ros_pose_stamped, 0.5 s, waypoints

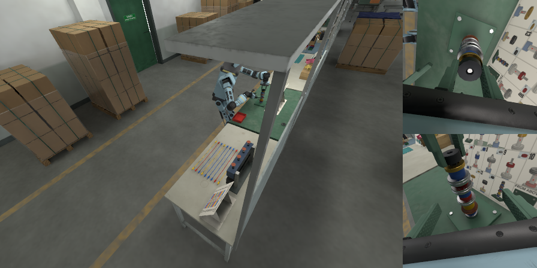R 441 -109 995, 74 60 -31, 63 -78 0, 110. L 500 -34 1046, -1 0 -100, 98 -18 -1, 38. Base. Camera 442 -2267 2272, -28 67 -69, 94 32 -7
right_pose: {position: {x: 0.4406, y: -0.1089, z: 0.9946}, orientation: {x: -0.763, y: -0.270, z: -0.553, w: 0.195}}
right_gripper: {position: 0.1100}
left_pose: {position: {x: 0.5003, y: -0.0343, z: 1.0460}, orientation: {x: -0.769, y: -0.639, z: 0.004, w: 0.001}}
left_gripper: {position: 0.0385}
base: {forward: 0.0000, left: 0.0000, turn_left: 0.000}

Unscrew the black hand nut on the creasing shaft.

right_pose: {position: {x: 0.4407, y: -0.1088, z: 0.9947}, orientation: {x: -0.763, y: -0.270, z: -0.553, w: 0.195}}
left_pose: {position: {x: 0.5003, y: -0.0343, z: 1.0460}, orientation: {x: -0.770, y: -0.638, z: 0.004, w: 0.002}}
left_gripper: {position: 0.0585}
